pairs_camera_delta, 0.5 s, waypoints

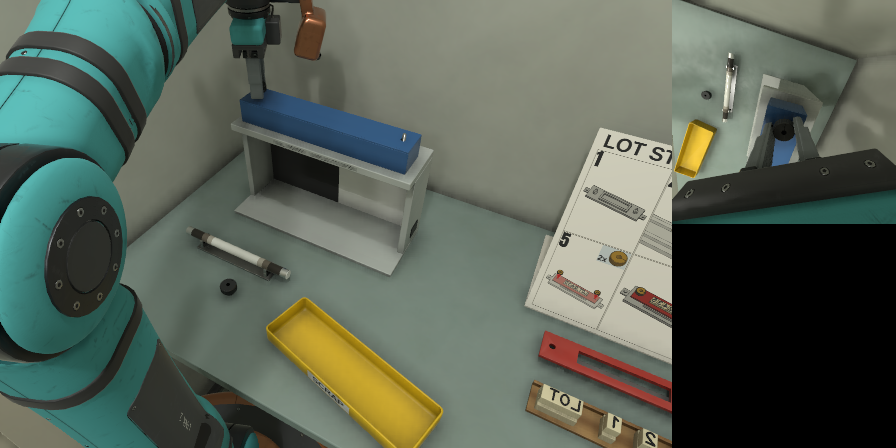R -133 -235 783, -1 72 70, -1 -70 72, 27. Camera 627, 2 -72 -69

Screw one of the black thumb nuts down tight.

position x=+0 y=+0 z=+0 rotation rx=-0.8 ry=+36.9 rz=+36.3 grip=-4
